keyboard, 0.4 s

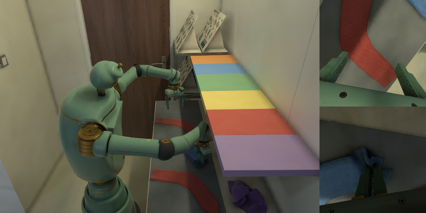R 202 899 981, 0 100 0, 35 0 -94, 4. L 78 763 1369, 5 98 -17, -95 -1 -32, 90. Base. Camera 1767, -2 49 87, 100 3 0

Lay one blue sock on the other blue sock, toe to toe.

R> a2 r21 w3 q2 x4
